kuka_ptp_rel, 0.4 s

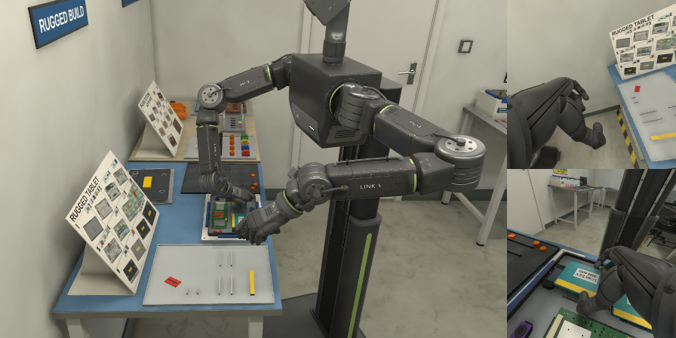R joints 73 17 -140 84 -63 68 81, 274 -193 40, -15 -50 -85, -96 28 0, 32, tips 14 10 93, 14 70 92, 6 38 52, -9 36 47, -18 35 43. L joints 97 104 -108 124 85 -41 25, 402 377 307, 0 -31 -95, -100 1 0, 30, tips 13 -10 91, 13 -69 91, 6 -36 62, -8 -34 56, -18 -32 50. Torso joints 872. Base. Camera 661 1101 875, -29 -84 -46, -95 31 3

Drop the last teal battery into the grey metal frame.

R: PTP_REL {A1 -1.60, A2 1.10, A3 2.34, A4 -0.40, A5 -2.62, A6 1.40, A7 0.62}
R: GRIP(17.2)
L: PTP_REL {A1 0.05, A2 0.04, A3 0.07, A4 0.01, A5 0.09, A6 -0.10, A7 -0.05}
L: GRIP(30.2)
